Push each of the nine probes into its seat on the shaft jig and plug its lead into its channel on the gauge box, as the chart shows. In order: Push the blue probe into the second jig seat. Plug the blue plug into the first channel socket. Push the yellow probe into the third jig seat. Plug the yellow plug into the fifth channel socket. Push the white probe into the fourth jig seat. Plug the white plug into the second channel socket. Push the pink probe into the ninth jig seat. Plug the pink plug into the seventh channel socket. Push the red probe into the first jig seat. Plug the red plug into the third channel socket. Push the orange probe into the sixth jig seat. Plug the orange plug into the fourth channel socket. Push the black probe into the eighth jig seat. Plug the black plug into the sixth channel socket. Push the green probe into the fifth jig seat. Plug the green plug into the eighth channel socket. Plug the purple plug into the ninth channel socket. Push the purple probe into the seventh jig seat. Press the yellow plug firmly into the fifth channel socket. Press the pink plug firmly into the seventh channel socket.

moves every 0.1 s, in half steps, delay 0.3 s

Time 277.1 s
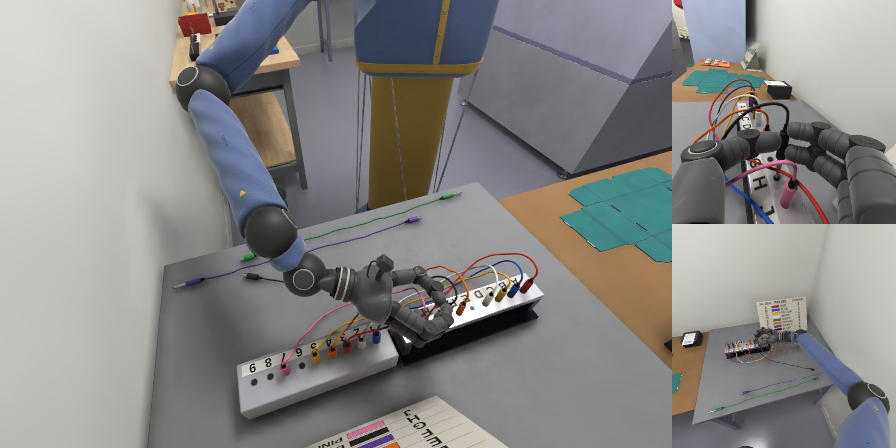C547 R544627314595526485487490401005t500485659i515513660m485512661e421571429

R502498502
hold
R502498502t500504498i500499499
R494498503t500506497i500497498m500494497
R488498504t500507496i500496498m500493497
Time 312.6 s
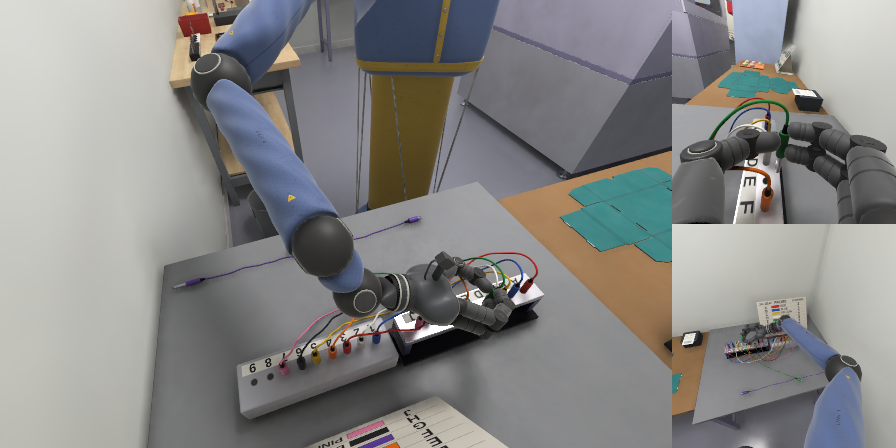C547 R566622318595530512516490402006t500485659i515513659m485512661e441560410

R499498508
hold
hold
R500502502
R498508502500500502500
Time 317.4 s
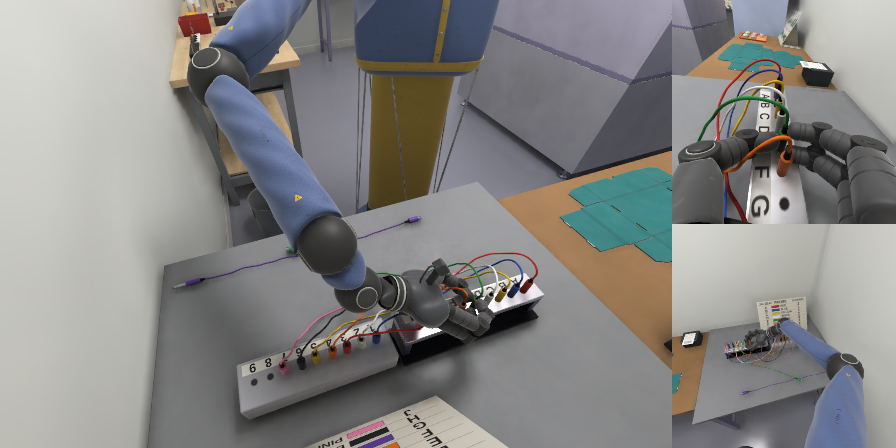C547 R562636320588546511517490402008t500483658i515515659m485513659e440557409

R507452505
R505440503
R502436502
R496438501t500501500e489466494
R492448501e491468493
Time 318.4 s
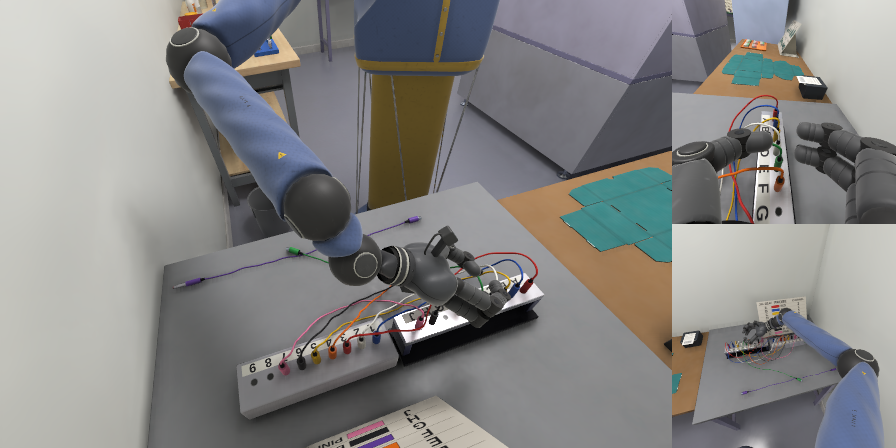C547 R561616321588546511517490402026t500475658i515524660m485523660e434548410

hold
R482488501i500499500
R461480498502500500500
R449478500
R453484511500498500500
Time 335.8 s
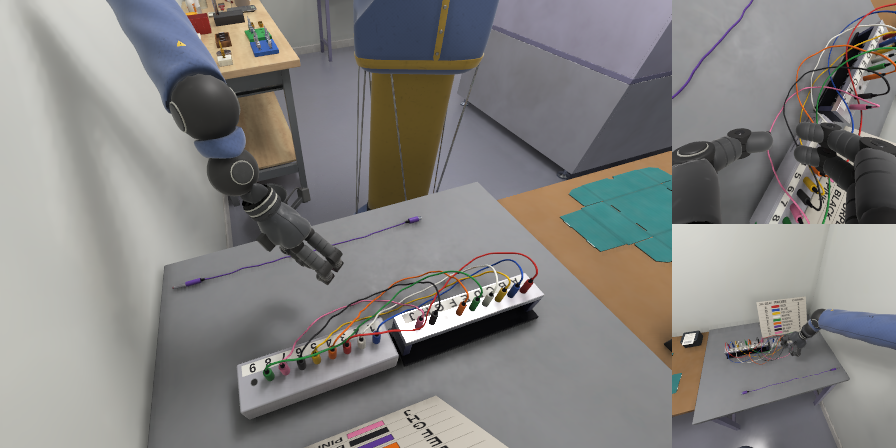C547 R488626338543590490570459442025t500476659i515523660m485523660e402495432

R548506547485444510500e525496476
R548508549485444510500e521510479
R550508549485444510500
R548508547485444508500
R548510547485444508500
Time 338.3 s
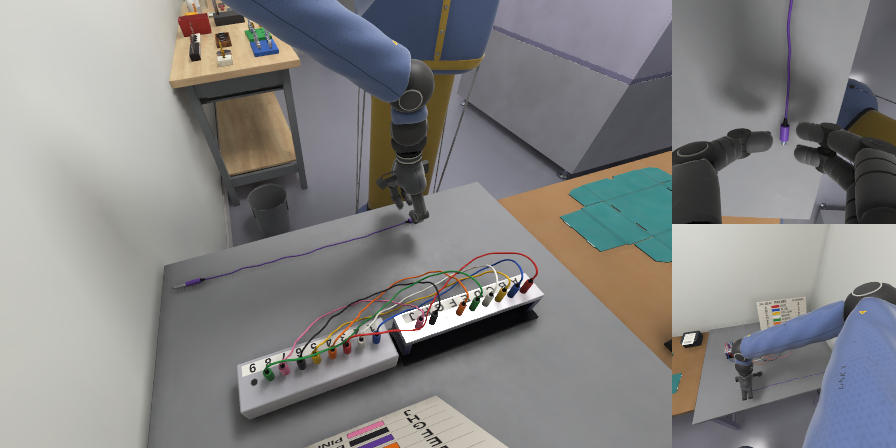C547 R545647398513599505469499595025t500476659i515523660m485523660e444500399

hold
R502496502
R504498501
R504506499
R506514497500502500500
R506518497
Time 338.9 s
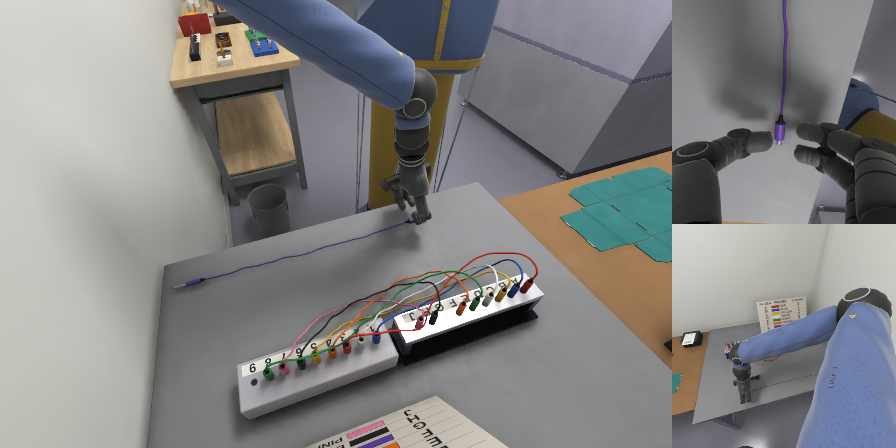C547 R547651400513599505468500595025t500476659i515523660m485523660e447504397

R508518497498502500500
R506520499498502500500
R502520502
R500518502
R502514502
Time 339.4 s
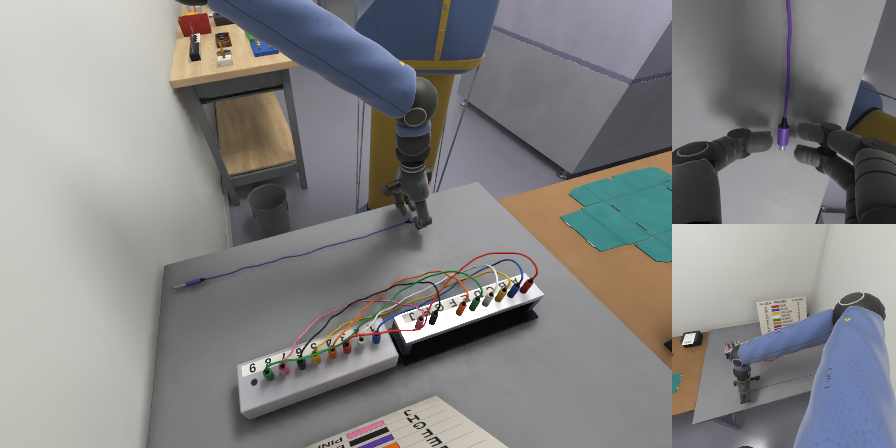C547 R548655399513599504470500595025t500476659i515523660m485523660e448507397

R502512502e502506498
R502512502
hold
hold
hold
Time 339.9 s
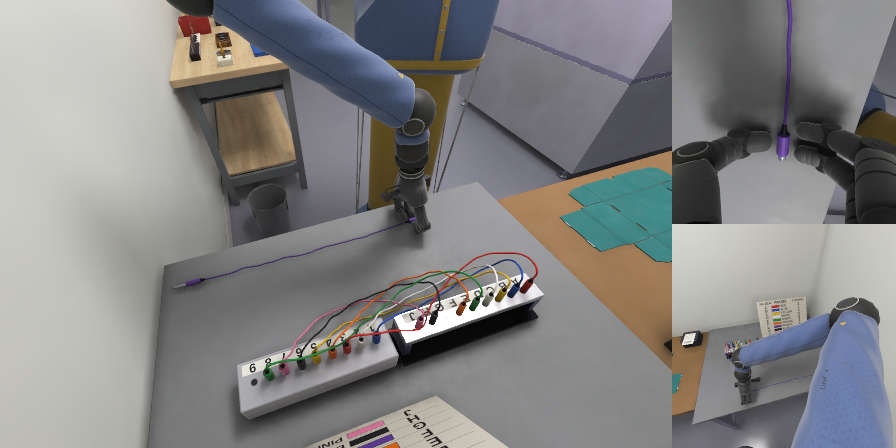C547 R548659399513599504470500595025t500476659i515522659m485523660e449511396

Rt500505500i500497502m500495500
hold
Ri500497502m500495500
Rt500503500i500497502m500495500
Rt500503500i500497502m500495500
Rt500503500i500497502m500495500
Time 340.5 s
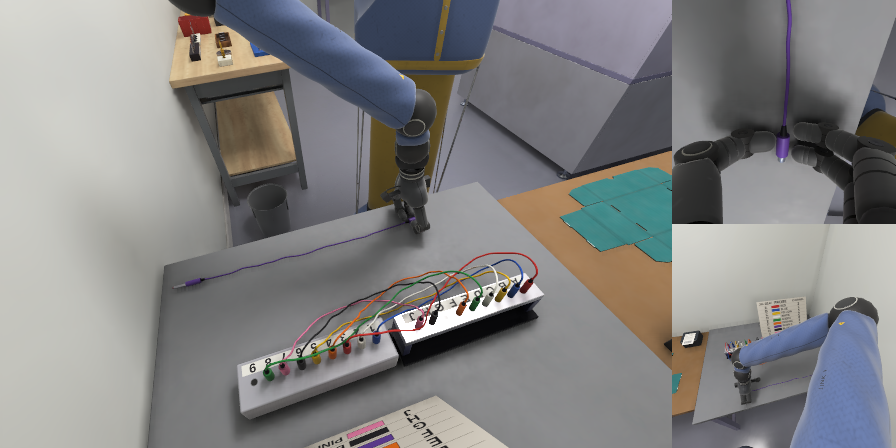C547 R548660399513599504470500595017t500480658i515519658m485519660e450511396

Rt500498500i500497502m500499500
Ri500497502m500500499
Ri500497501
Ri500497501
Ri500497501
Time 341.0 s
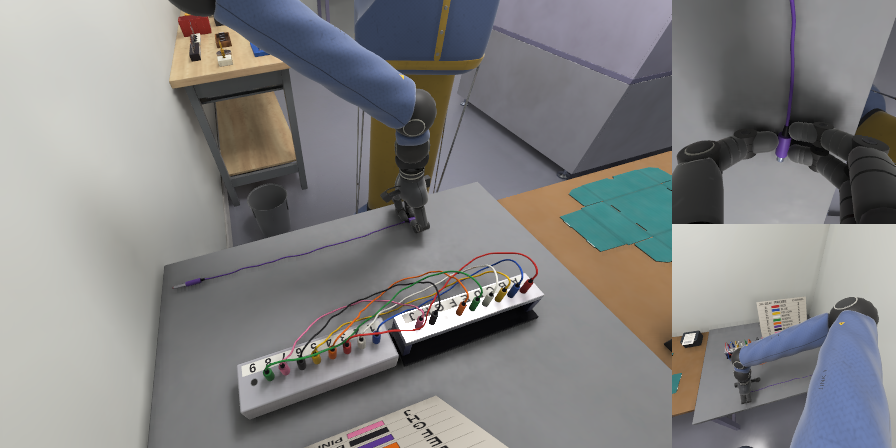C547 R548660399513599504470500595011t500481659i515514659m485515661e450511396

Rt500502500i500502502m500499500
Rt500504499i500501501m500498499
Rt500506498i500499500m500496498
Rt500506497m500495498
Ri500497500
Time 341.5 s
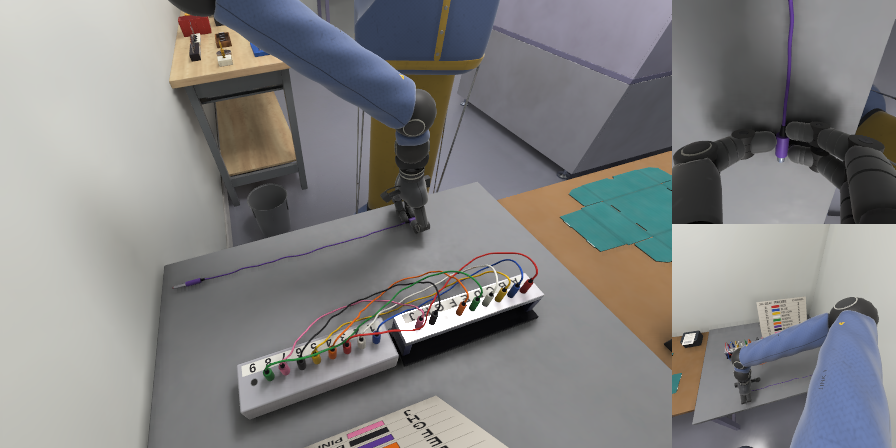C547 R548660399513599504470500595011t500480658i515511658m485515660e450511396

Rt500505498m500495498
hold
hold
R502496502t500506497
R502490502
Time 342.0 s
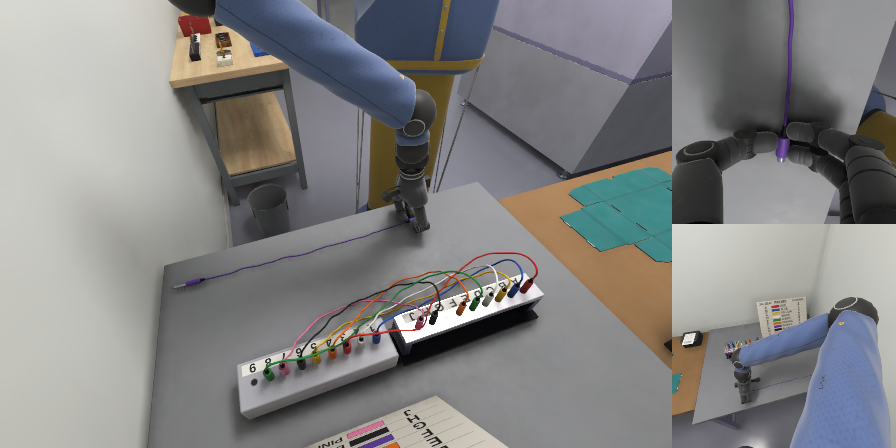C547 R548660399513599504470500595008t500482658i515511658m485514660e450511396

R502480502
R500468500t500504499m500496499
R492452489i500497499
R478436475498500502500
R453426457491496509500t500505498m500495498e478426515
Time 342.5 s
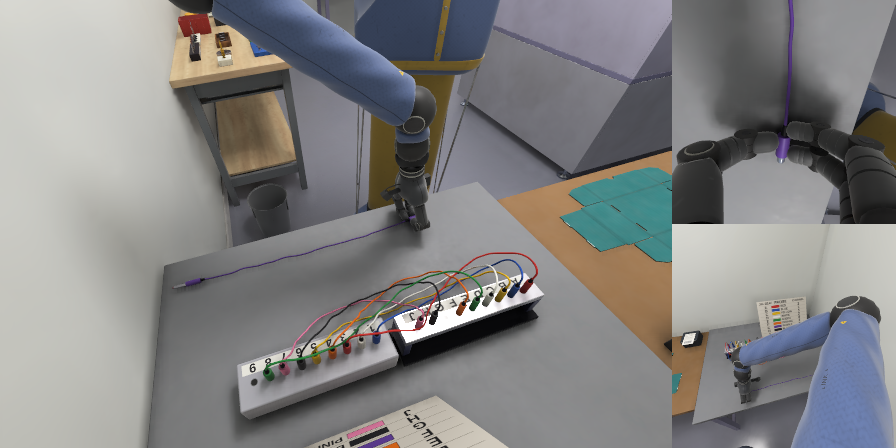C547 R548657399513599504470500595008t500483658i515512659m485514660e449510396

R433426441484492517500e488410514
R419436433479488523500t500505497i500496498e486430514
R410448429478488526500t500506497m500494497e472466518
R404460427476488528500i500495498
R400464426476488528500
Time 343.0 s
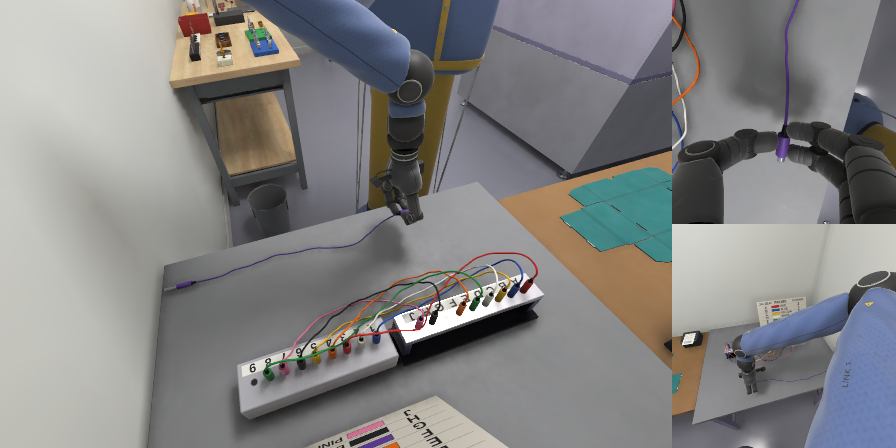C547 R536641389506600496466506594008t500483659i515512660m485514661e445494399

R406468425476488530500e485486510
R407470421476488532500e483504509
R409470417476488532500e498498502
R414470412478488532500e516484496
R419472407479490534500e525480490
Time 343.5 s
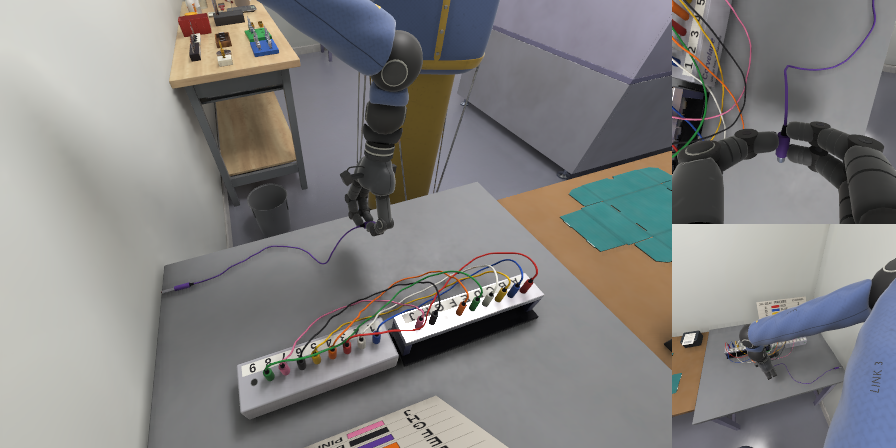C547 R511631369485596476454515587008t500483659i515512660m485514660e439485404

R423472404479490534500e530486487
R424472400479490534500e532492485
R428474398479490534500e539500480
R433474393479490536500
R437474390479490536500e527532480
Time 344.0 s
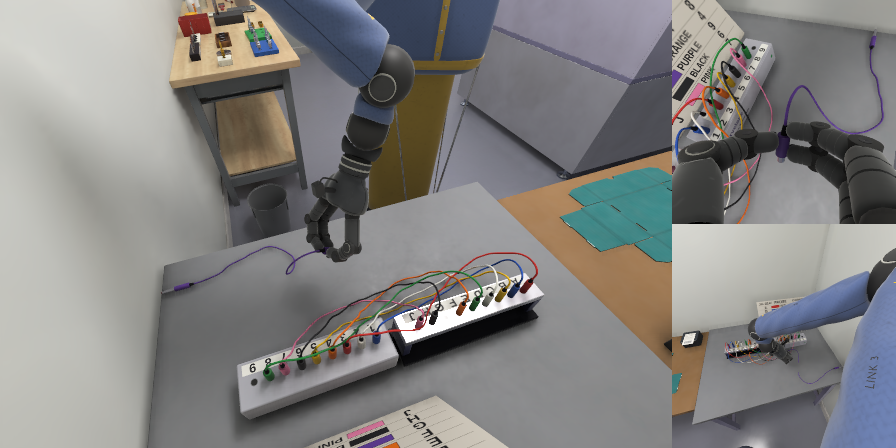C547 R487624344463583457441515579008t500483659i515512660m485514660e441481404

R439476390481492535500e517552481
R437480390481494535500e519554481
R439482388481494535500e515568481
R443490391481492535500e496596486
R447516401481494535500e487628494
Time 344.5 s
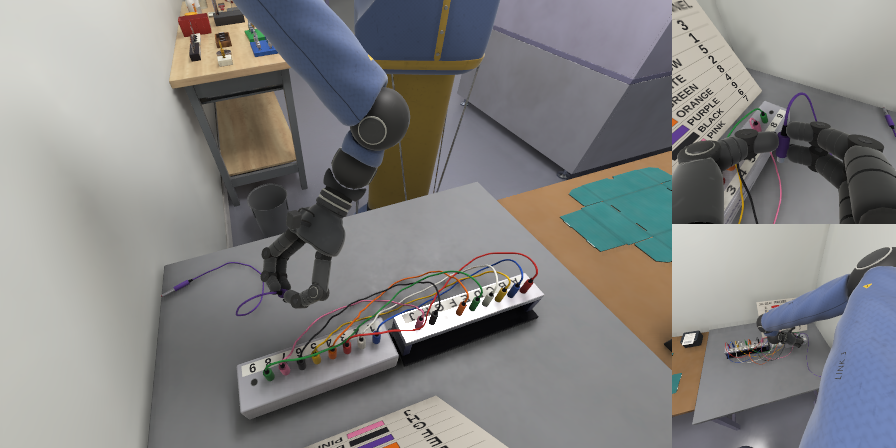C547 R469617315446561443432508573008t500483659i515512660m485514660e448484399

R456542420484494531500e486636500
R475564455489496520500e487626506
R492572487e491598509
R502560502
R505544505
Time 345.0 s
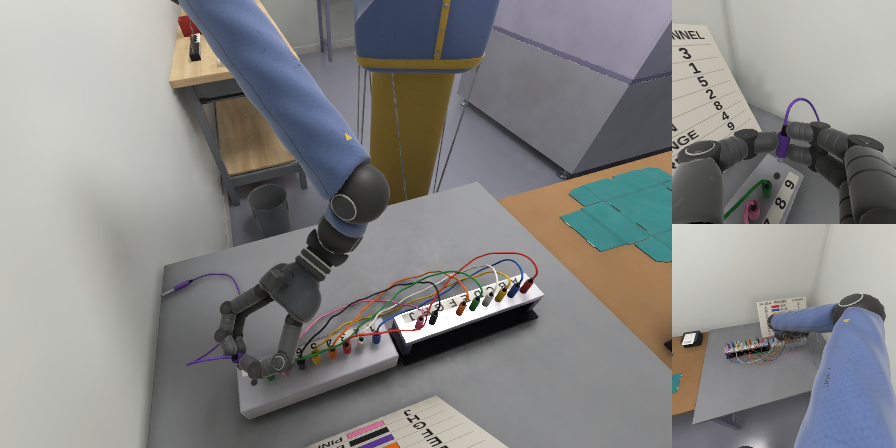C547 R454621290434537434428497570008t500483659i515512660m485514660e448508397

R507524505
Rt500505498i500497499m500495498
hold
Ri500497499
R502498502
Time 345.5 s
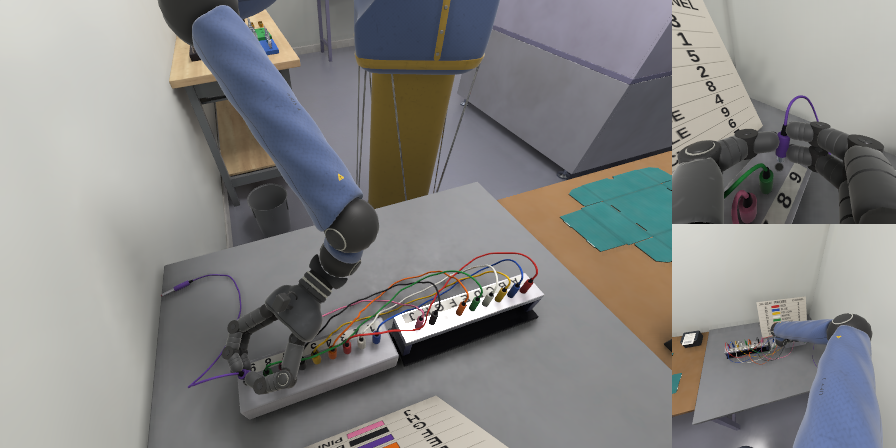C547 R454633289434534433428497569007t500483659i515511660m485514660e448523398

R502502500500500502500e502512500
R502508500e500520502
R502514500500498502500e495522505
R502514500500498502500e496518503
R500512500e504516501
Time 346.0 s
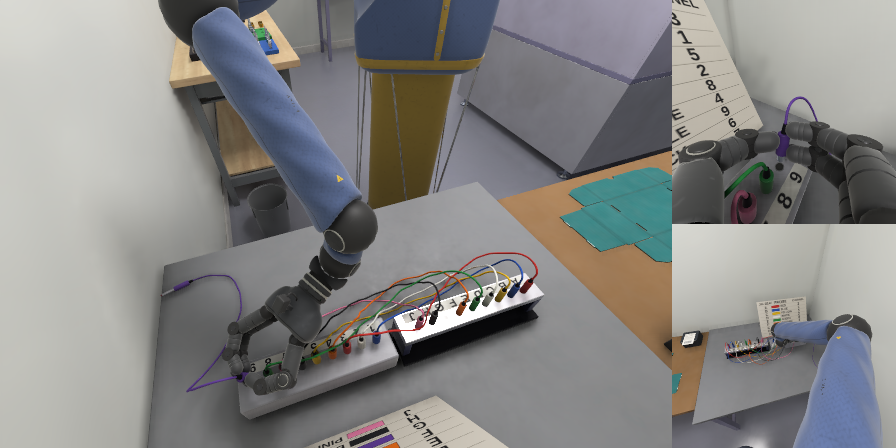C547 R454633289434534433428497569007t500483659i515511660m485514661e447523398

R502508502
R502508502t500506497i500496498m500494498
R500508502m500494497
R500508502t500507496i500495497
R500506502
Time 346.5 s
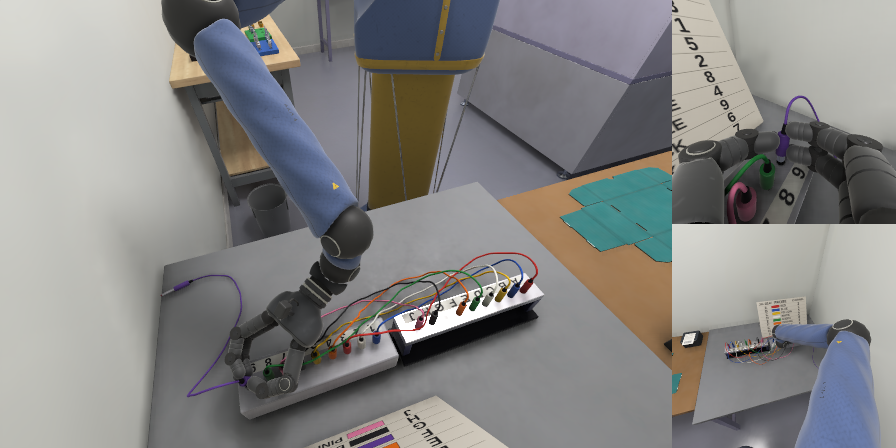C547 R454637288435534433427496569007t500483659i515511660m485514661e446527399

Rm500493497
hold
hold
R505502505
R508500511
R510502513
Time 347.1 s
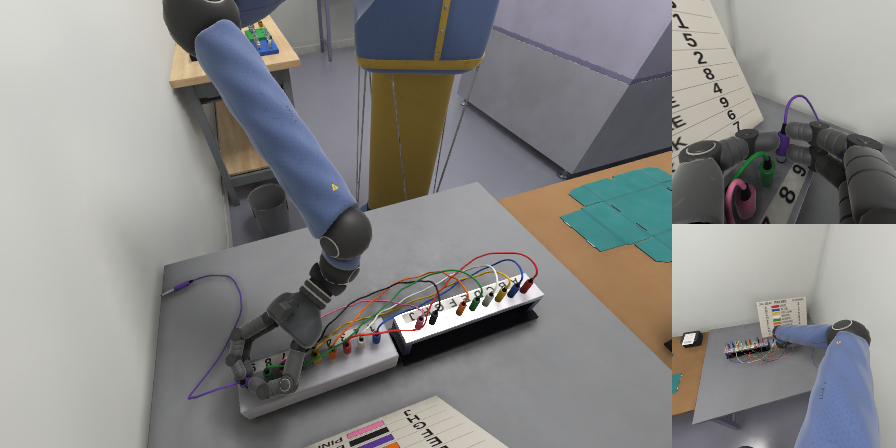C547 R454638288435535432427497568007t500484659i515511660m485514661e447528399

R512502514
R512504512
R508504511
R507506507
hold
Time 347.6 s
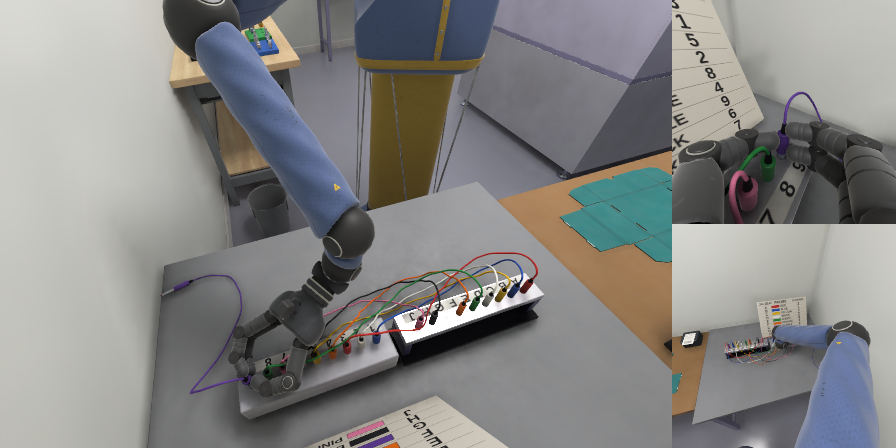C547 R455638290435534432427497569007t500483659i515511660m485514661e446529399

R505506505
hold
hold
R505506507t500509495i500494497m500492495
R507506509t500511494i500492497m500491495
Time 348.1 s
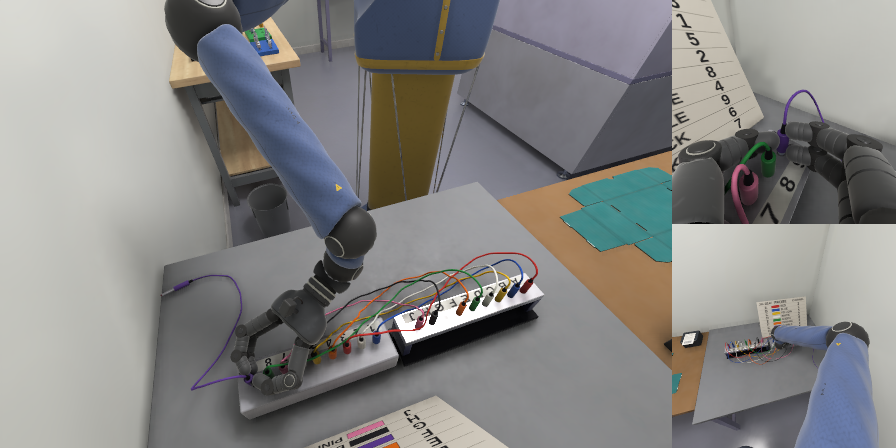C547 R455639290435535433428497569007t500483659i515511660m485513661e446529399

R507510509i500492496
R507512509m500490495
R507514509t500512493i500492496
R505516507
R505516507
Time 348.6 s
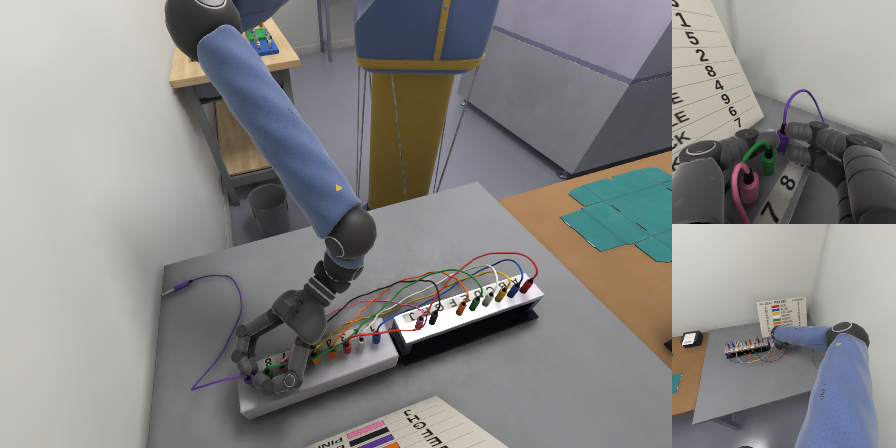C547 R456639290435535433428497569006t500483660i515510660m485513661e446530399

R505516509503498504500
R505516509510498499500
R505514509517498491500
R505512509522498485500
R507506509525498480500
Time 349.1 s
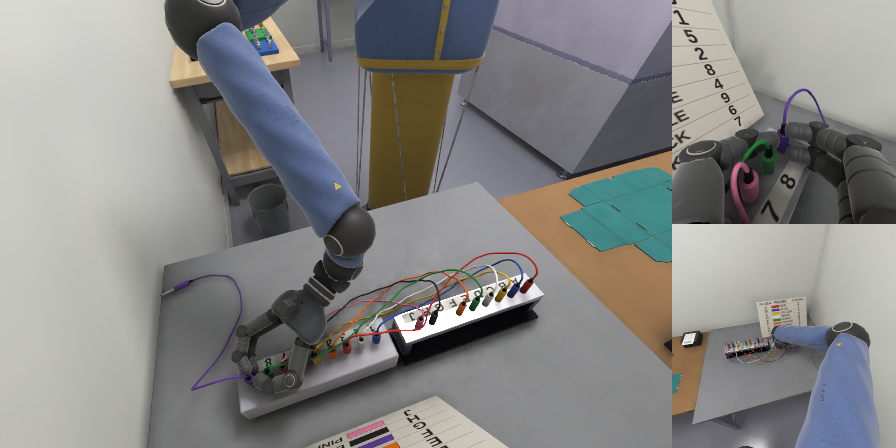C547 R456639290435537433428497569006t500483660i515510660m485513661e446529399

R507504507527498476500
R505504505528498473500
R505504505530498473500
R503504506528498473500
R505506505520498483500
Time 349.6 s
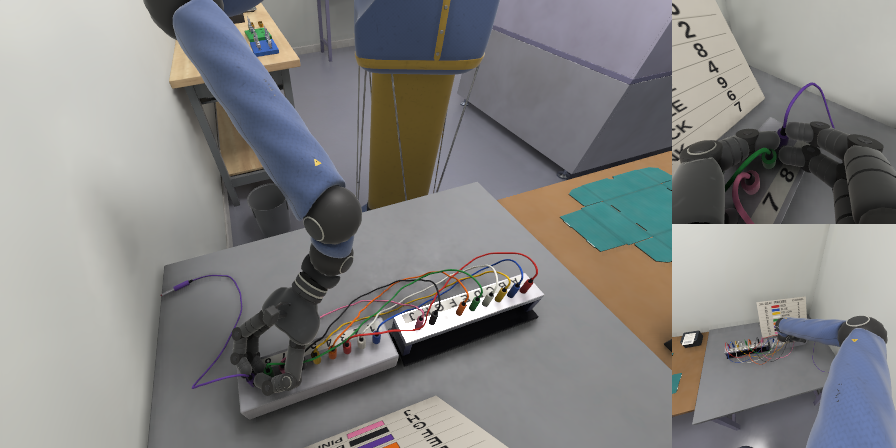C547 R456640291444560443427497568002t500484660i515511659m485504657e440522401

hold
hold
R505506503
R502502502t500507494i500496499m500504501
Rt500498497i500505501m500513503
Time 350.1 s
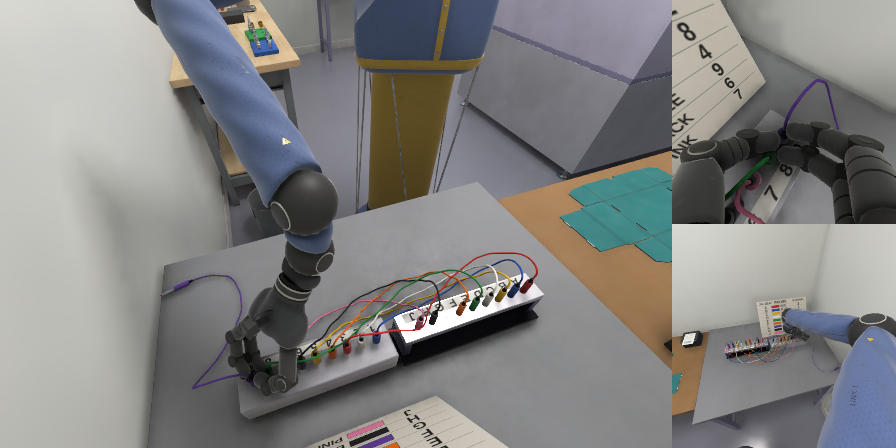C547 R456640291455576453426497567001t500484660i515511658m485504656e435517403

R502500502t500492500i500511502m500518504
R502492502t500490501i500513503m500516503
R504480501t500491502i500513504m500509501
R502464500t500496499i500506501
R502450500500502500500t500500499i500501500
R502438502t500501499
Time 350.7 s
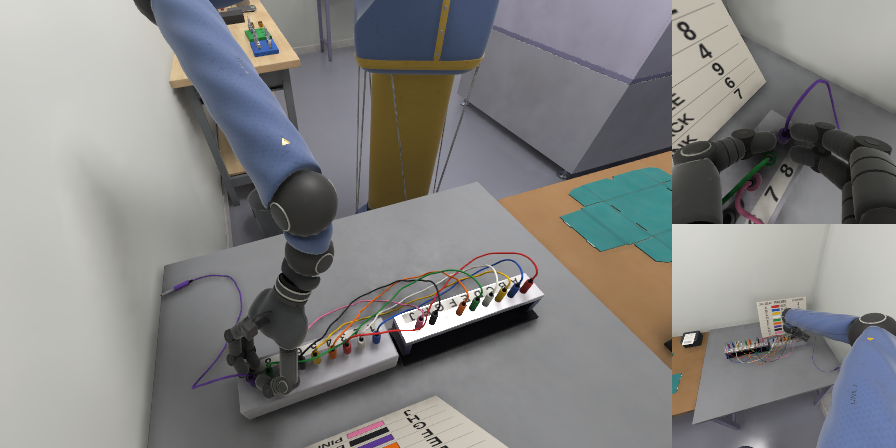C547 R456640291455576454426497567019t500478660i515519659m485519660e435517404

R505436503
R505438505i500499500
R509448509
R507468507
hold
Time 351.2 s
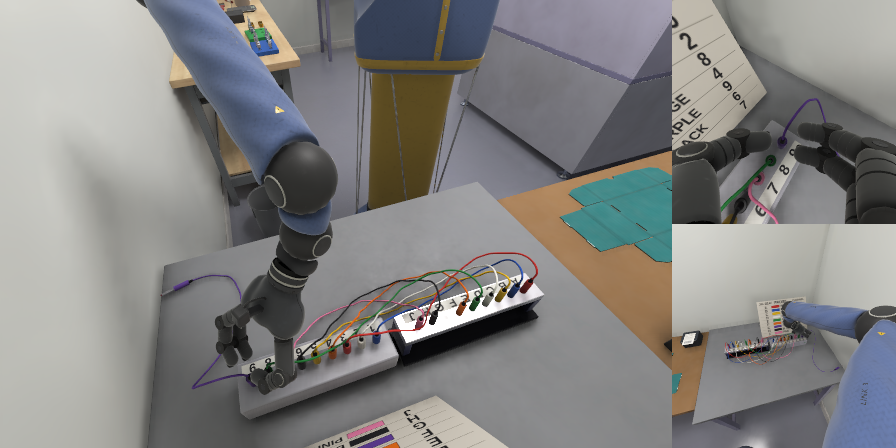C547 R456628291455576454426497567027t500475659i515524660m485523660e433510405

hold
hold
R512482512
R522464523t500502499i500498499m500498499
R521444521t500502500i500498500m500499500
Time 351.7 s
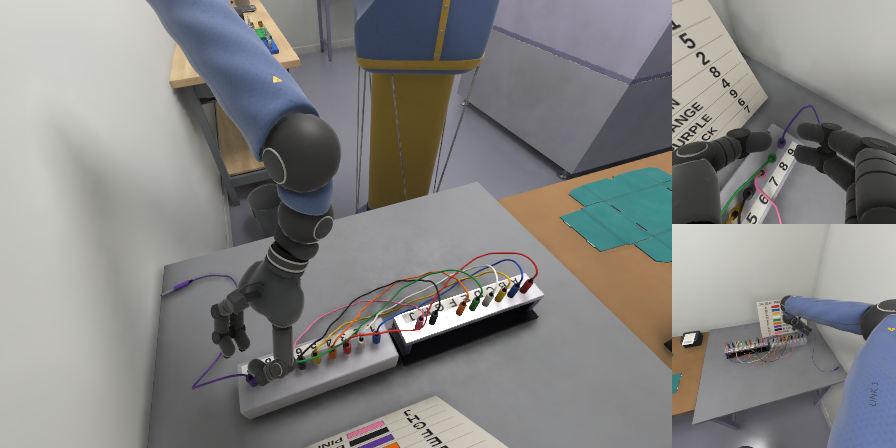C547 R457621292455576454426497567026t500475659i515524660m485523660e432506405

R514438514t500502499i500498500m500498500
R507444505t500504498i500497499m500497499
R504460501t500501500i500500501m500500501
R502478502i500500501m500501501
Ri500501500
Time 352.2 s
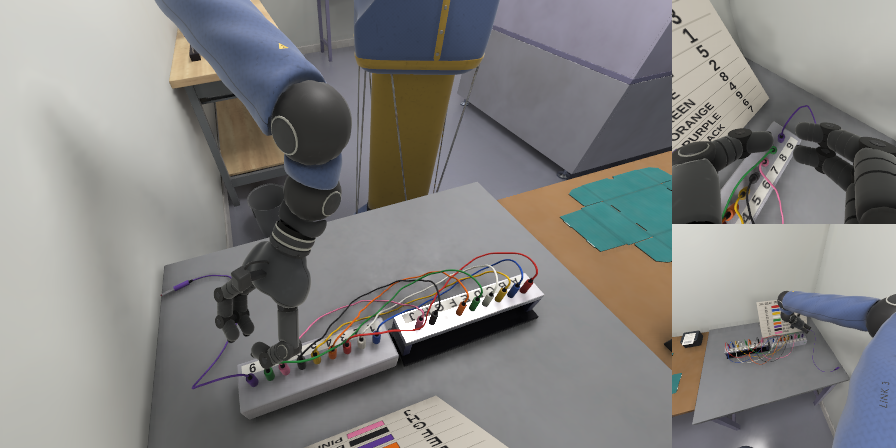C547 R460612295455576453426497567023t500476658i515522660m485522660e431501406

Rt500499501
hold
B499501498
B497504489
B493509473
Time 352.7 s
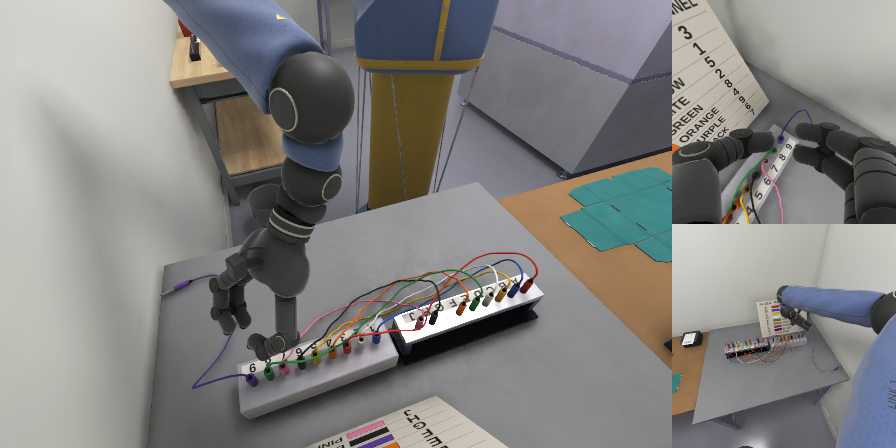C547 R461607295455576454426497567022t500477659i515521660m485522660e430498407

R503494504 B488515456
B484520444
B483522439
B483520440
B486517449
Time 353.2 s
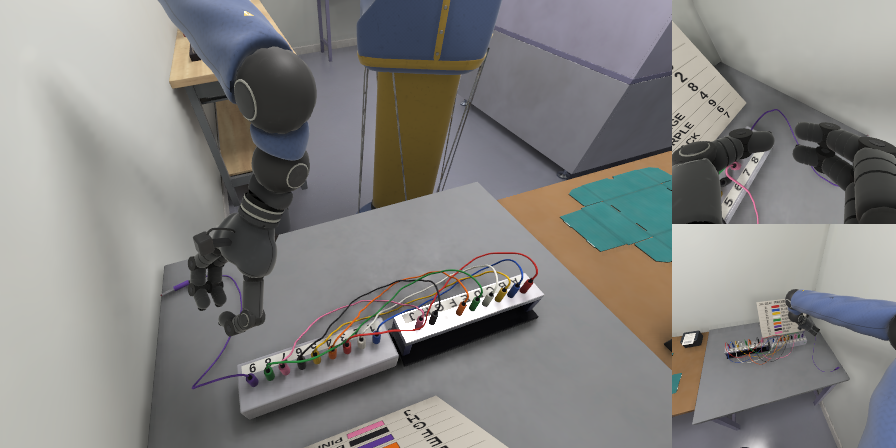C547 R444607309451576459433497574022t500477659i515522660m485522660e426498419

B490512464
B495506482
hold
hold
hold
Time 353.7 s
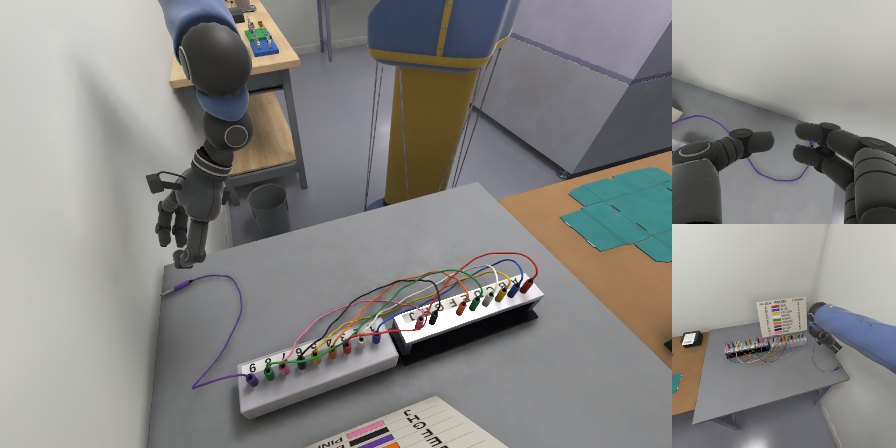C547 R418607338444576467446497584022t500477659i515522660m485522661e418498452

hold
hold
hold
hold
hold
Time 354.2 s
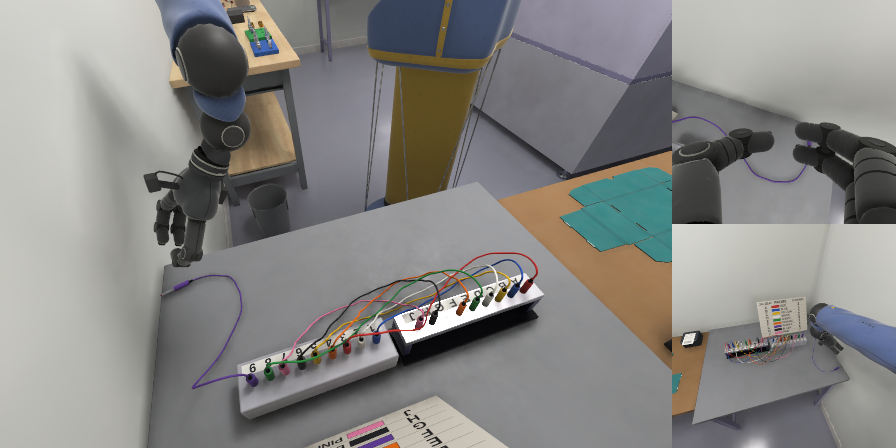C547 R417607339444576468447497585022t500477659i515522660m485522661e418498454

hold
hold
R491502510497504497500i500499501m500499500
R481508515493512494500
R479516516487526486500i500499500
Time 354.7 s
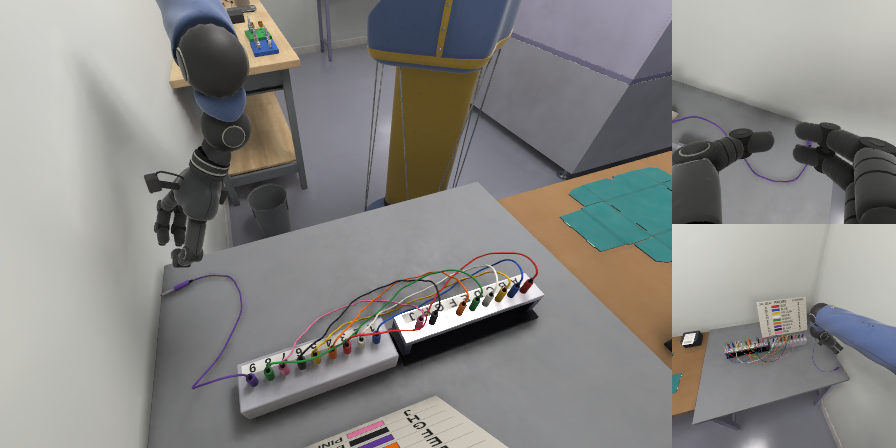C547 R418607338444576468447497585022t500477659i515522660m485522661e418498454

R483520512481540478500t500501500
R489520509478546475500
R492518508476548476500
R492514508477550477500
R491516509477550477500
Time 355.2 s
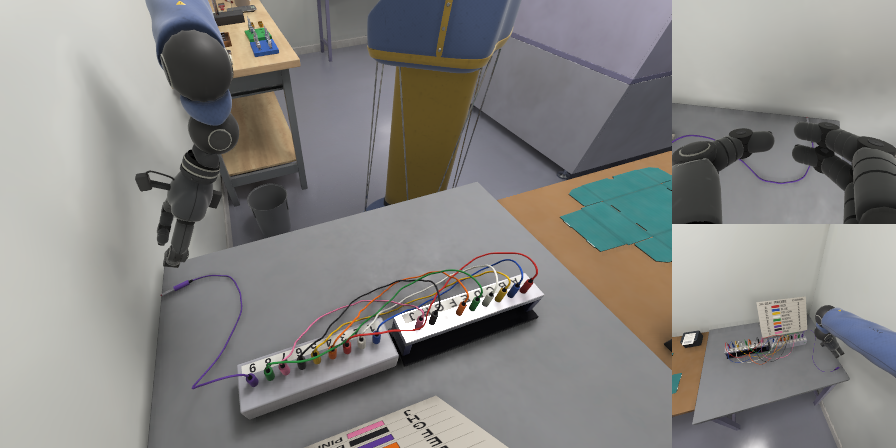C547 R413611341447580471467512594021t500477659i515521660m485521660e415502457

R490514507477550477500
R491518509479550477500
R492516508479552478500e501514497
R492518508479552478500e506500493
R494512505480552480500e503508497
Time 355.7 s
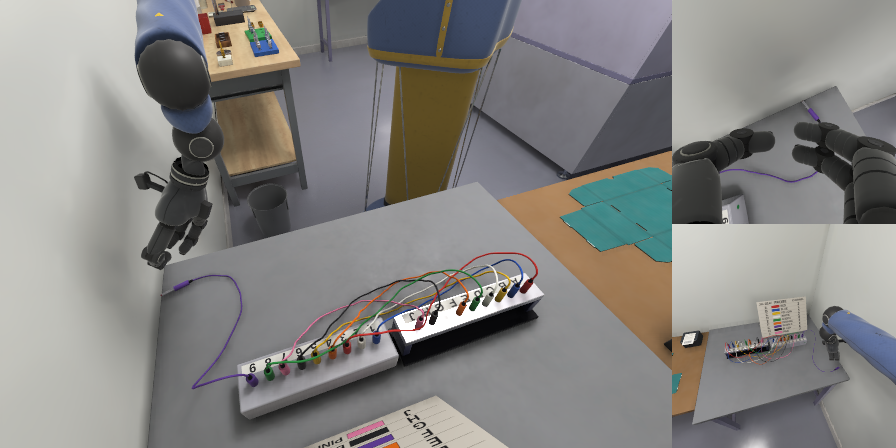C547 R410616343453585477515534593021t500478659i515521660m485521660e413511459

R491516509482552479500e499530503
R490512507482552479500e496528506
R491522510483552481500e498534505
R492516508481554482500e502514499
R490516507484554483500e502506499
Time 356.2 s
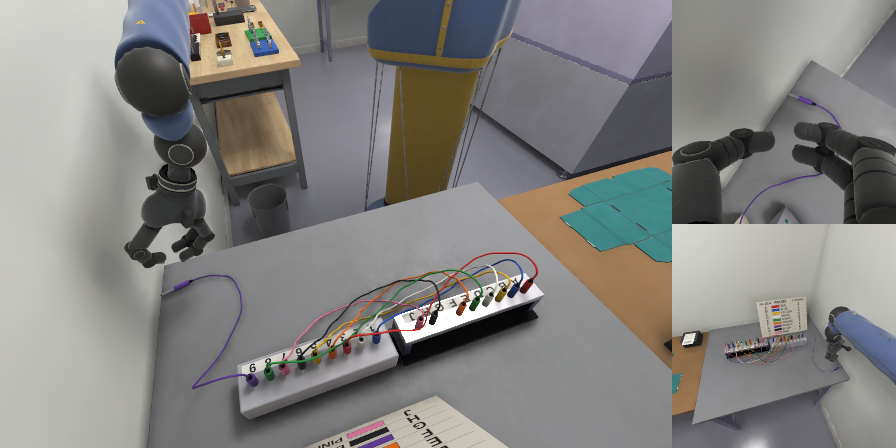C547 R407621345460590482562541567021t500478659i515521660m485521660e412514460

R492516506484554483500e502518499
R492516508484554483500
R491514509486554482500
R491518509486554482500
R490518507486554484500
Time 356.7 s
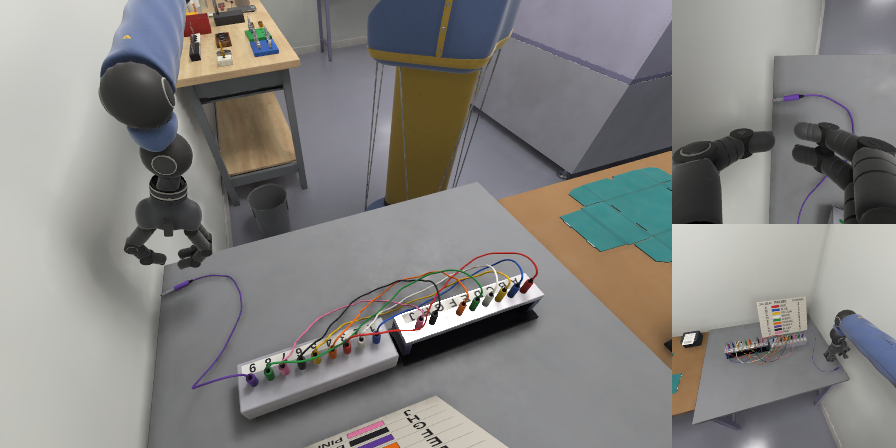C547 R405627347467593486591536522021t500478659i515521660m485521660e412518461

R492520508487556486500e504528500
R492518508487556486500e505510496
R492518508487556486500e504506494
R490518507489556485500e505522498
R492520508489556485500e504532500
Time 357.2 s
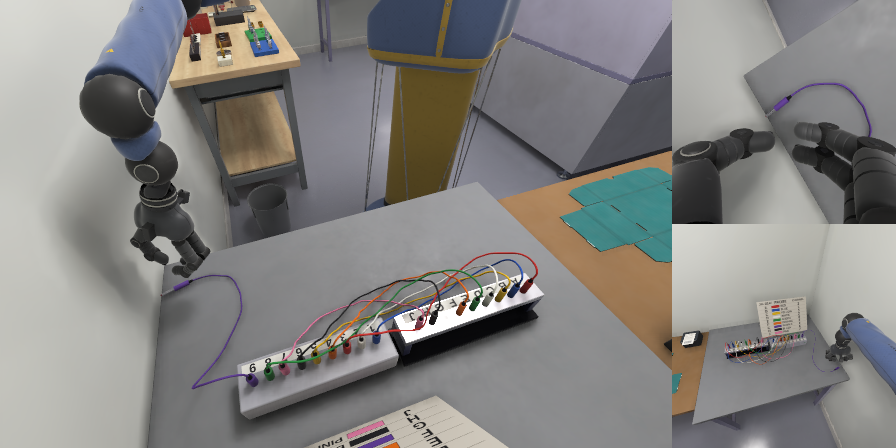C547 R402633349475596489593521470021t500478659i515521660m485521660e411525462

R491520509489556485500e504536500
R492526508492554486500
R491536509492542488500
R492544508495530494500
R492544508497516497500
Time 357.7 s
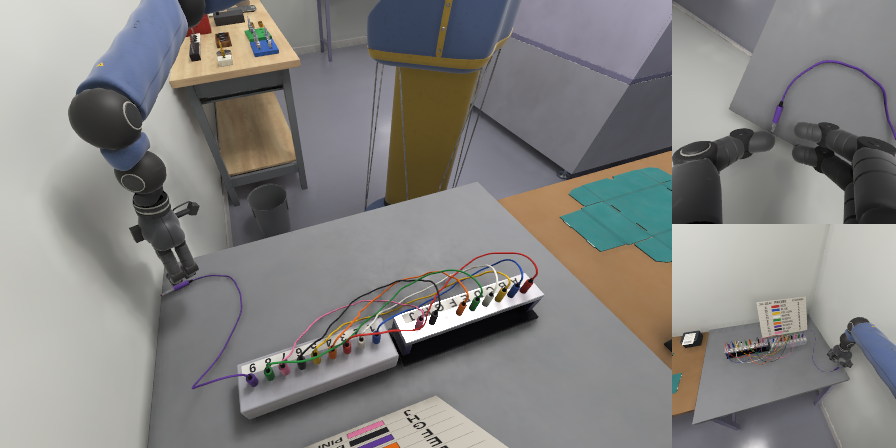C547 R399639350482598491568505427021t500478659i515521660m485521660e411530464

R500536504
R500520504
hold
hold
R503496501
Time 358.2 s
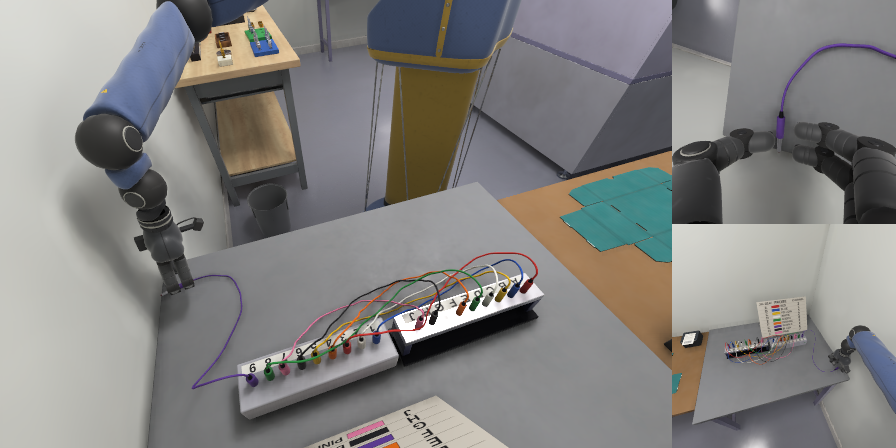C547 R397650352485598491553500415021t500478659i515521660m485521660e412538464

R503498501
R502506504
R500512504
R500516504
R500516504500500500500
R502520504
